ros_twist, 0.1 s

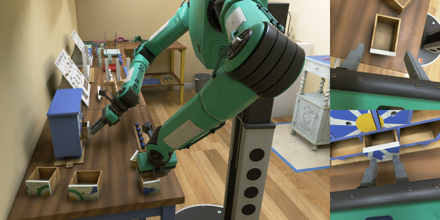R 562 -36 67, 74 10 -66, 13 -99 -1, 30. L 321 319 80, 12 -54 -84, -98 -22 0, 79. Base. Camera 343 1092 625, -7 -92 -39, -100 7 1

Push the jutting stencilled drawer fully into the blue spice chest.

right_twist: {linear: {x: 0.016, y: 0.009, z: 0.000}, angular: {x: 0.00, y: 0.00, z: 0.00}}
right_gripper: {position: 0.030}
left_twist: {linear: {x: 0.000, y: 0.000, z: 0.000}, angular: {x: 0.00, y: 0.00, z: 0.00}}
left_gripper: {position: 0.079}
cmd_vel: {linear: {x: 0.000, y: 0.000}, angular: {z: 0.00}}
